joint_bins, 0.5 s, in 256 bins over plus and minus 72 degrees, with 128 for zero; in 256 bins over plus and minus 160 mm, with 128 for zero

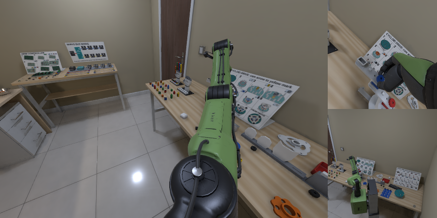R joints 71 87 39 -98 31, 124 -841 241, -2 4 -100, -40 -91 -3, 17, tips 14 30 124, 24 62 125, 6 62 125, -10 43 56. Torso joints 530. Base. Head -60 35. Camera 94 -76 502, 41 -71 -57, -87 -50 0

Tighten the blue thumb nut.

110 129 131 118 182 5 128 128 128 128 127 128 127 128 128 128 128 128 128 128 128 128 128 128
